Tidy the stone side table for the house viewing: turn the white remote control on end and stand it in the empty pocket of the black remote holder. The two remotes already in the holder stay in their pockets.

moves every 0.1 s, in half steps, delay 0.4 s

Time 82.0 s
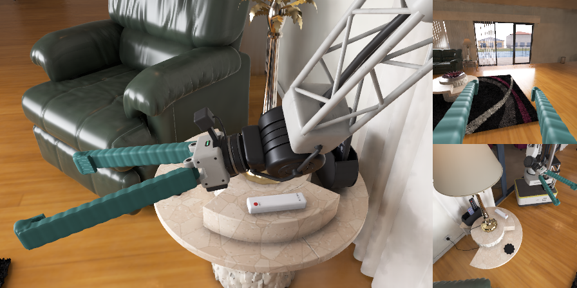C535 R429616380404529504508513599190e569483307

hold
R508498509501500496500
R517498526505500488491
R528496543510500480500
R536498556514500472487
R543498567518502468500
R547498573519504466487
R549496575520504465500
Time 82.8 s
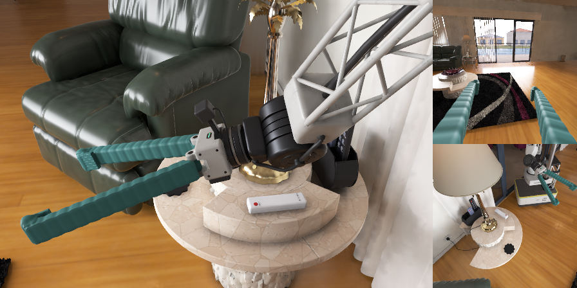C535 R431616383406534505509510599182e570482306

R550498576522506463487
R551498579523506464500
R552498580525506466487
R555502583525506466500
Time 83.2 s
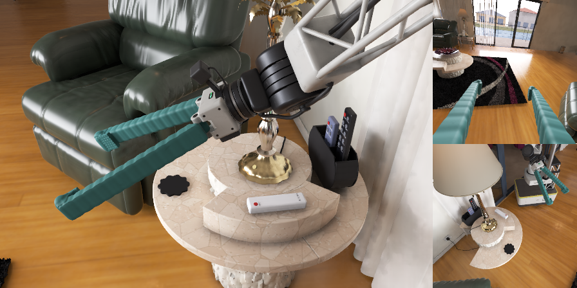C535 R440616397415552510509496600164e575479300

R555500583525506466487
R557504584525506466500
R559506584526506467487
R559508584526504467500
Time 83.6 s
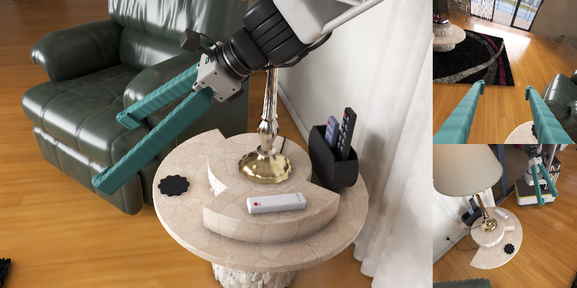C535 R451615414430568521508478597147e577477295

R559510581523504467487
R559516578521504467500
R562520575521504467487
R563526571519504466500
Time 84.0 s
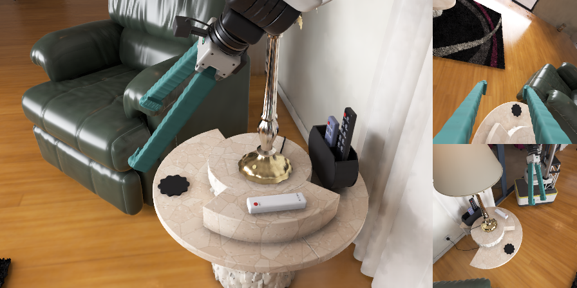C535 R463616432447578534503461592129e576477295

R564528567516504466487
R567540564513504464500
R569546561510504461487
R570554554509506460500
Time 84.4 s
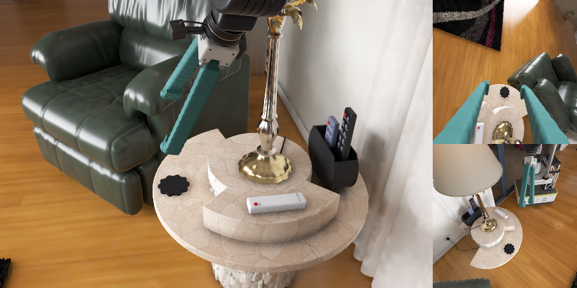C535 R475619448465582546493449586111e573479299

R571560546506508457487
R569566534503510457500
R564570524499512459494
R559572515496514459500
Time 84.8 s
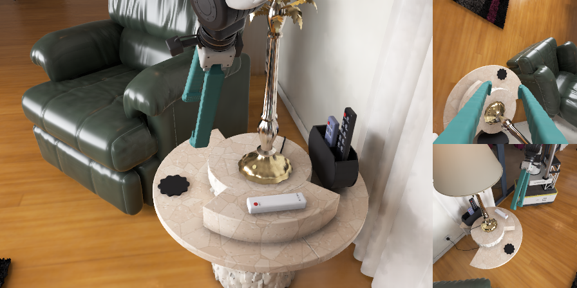C535 R489627462486584552481446582093e567483306

R557576508493516459500
R555578498490516460500
R552580490488516463500
R549580484485518463500
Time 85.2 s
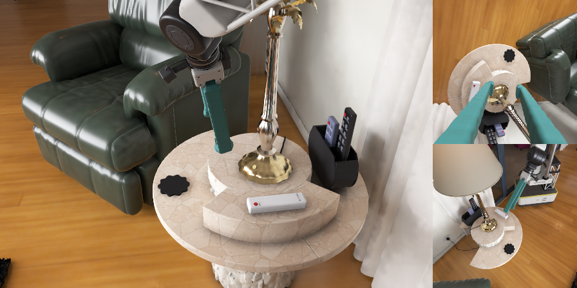C535 R503640469512585552472452583082e556491317

R547580480483518464500
R545580476482520466500
R543578472481520467500
R539576473480518469500
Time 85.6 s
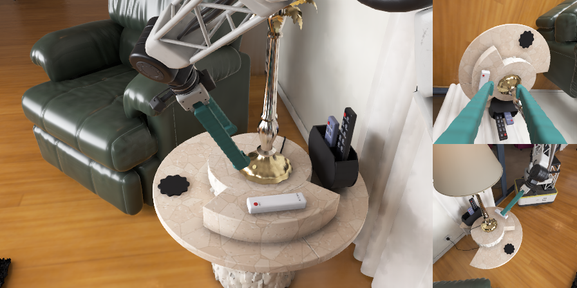C535 R514656469538582543470467590082e542505331

R537570474481518473500
R530558475483516477500
R523544480487512481500
R515528486492508488500
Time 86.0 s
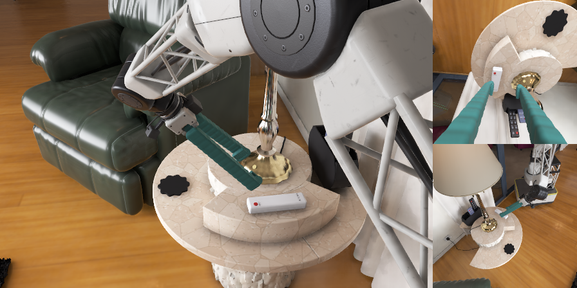C535 R523672465560576526477486596082e528524346

R508512494
hold
hold
R501502498500500500488
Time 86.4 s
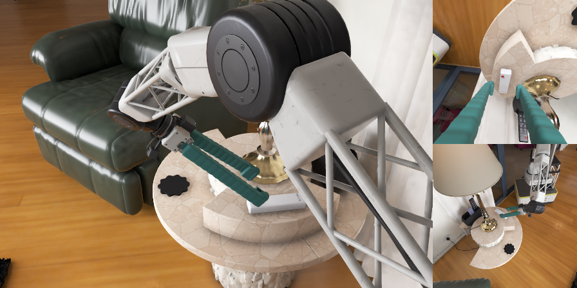C535 R529683461572568511486499599082e519544359

R506518500
R508538499
R510550501500500497500
R507548501501500498463
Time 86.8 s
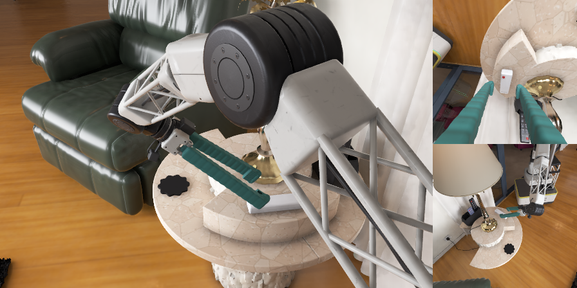C535 R529684460573567510487500599082e518547361

R506542500
R504528498
R503516500499498502500
hold
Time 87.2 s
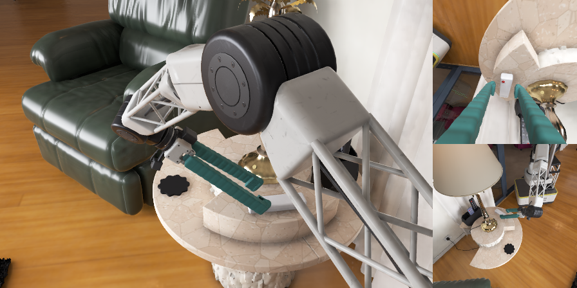C535 R531692460574566510487500599067e517551363

R500504500500500500490
R500504500500500500490
hold
hold
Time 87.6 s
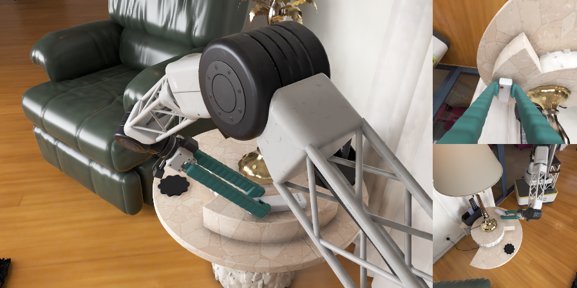C535 R532696460574566510487500599046e516554364

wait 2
R506482505505500504500
R511458512508500509500
R523436520515500516500
R533430526520502523500
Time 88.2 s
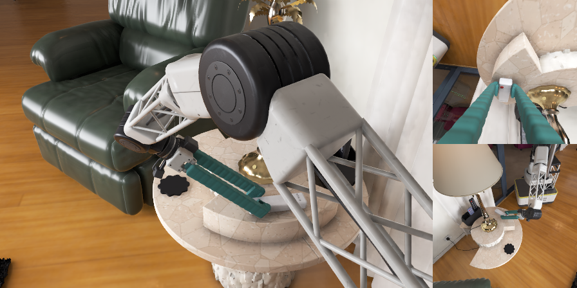C535 R532696460574566510487500599045e516554364

R539434531524502527500
R540442533526504531500
R539454531525504532500
R540456530523506531500
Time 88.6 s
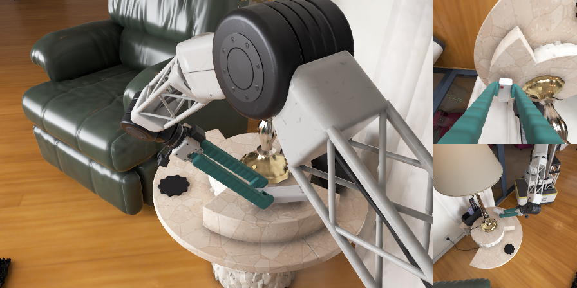C535 R534688464569570515487491599045e522544361

R539460529522506533500
R537464527521508534500
R539466526521508534500
R537470524519510533500
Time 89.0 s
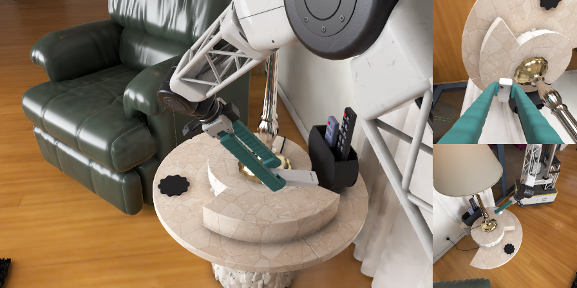C535 R543677471554580527494471596045e539522351

R534474525516512533500
R533476526514514533500
R532476528514514533500
R529478528514516533500
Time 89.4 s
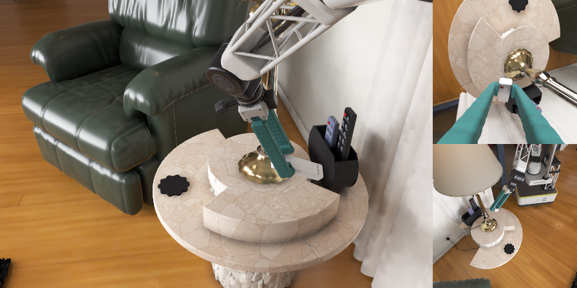C535 R551670476535586538508457590045e557507343

R526480528514518533500
R525484530511520533500
R523482534509520532500
R522482535509520532500
